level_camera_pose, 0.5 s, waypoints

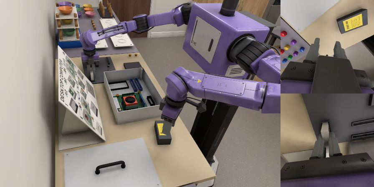R -234 687 1032, 0 100 0, 96 0 29, 14. L 152 569 523, 0 100 0, 47 0 88, 40. Base. Camera 740, 5 62 78, 100 -8 0
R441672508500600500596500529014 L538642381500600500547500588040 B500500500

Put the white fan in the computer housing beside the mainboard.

R441661508500600500596500529000
